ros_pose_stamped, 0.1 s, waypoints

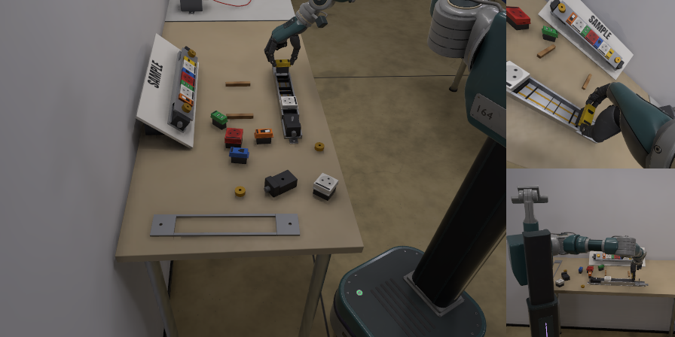R 125 -663 75, 0 0 -100, 90 -44 0, 39, tips 15 20 124, 24 74 125, 7 74 125, -10 43 56, -22 41 51. Base. Camera 790 294 744, -36 -61 -70, -87 49 2
pose: {position: {x: 0.1250, y: -0.6626, z: 0.0754}, orientation: {x: -0.848, y: -0.529, z: 0.001, w: 0.001}}
gripper: {position: 0.0392}
thumb: {thumb_x: 0.0150, thumb_y: 0.0200, thumb_z: 0.1242}
index: {index_x: 0.0237, index_y: 0.0739, index_z: 0.1253}
middle: {middle_x: 0.0065, middle_y: 0.0745, middle_z: 0.1252}
ring: {ring_x: -0.0101, ring_y: 0.0434, ring_z: 0.0557}
little: {little_x: -0.0218, little_y: 0.0415, little_z: 0.0509}
base: {forward: 0.0000, left: 0.0000, turn_left: 0.000}

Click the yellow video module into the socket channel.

pose: {position: {x: 0.1247, y: -0.6626, z: 0.0757}, orientation: {x: -0.848, y: -0.529, z: 0.001, w: 0.000}}
gripper: {position: 0.0246}
thumb: {thumb_x: 0.0180, thumb_y: 0.0499, thumb_z: 0.1152}
index: {index_x: 0.0228, index_y: 0.0589, index_z: 0.1224}
middle: {middle_x: 0.0055, middle_y: 0.0596, middle_z: 0.1203}
ring: {ring_x: -0.0103, ring_y: 0.0437, ring_z: 0.0555}
little: {little_x: -0.0211, little_y: 0.0406, little_z: 0.0516}
base: {forward: 0.0001, left: 0.0000, turn_left: 0.000}
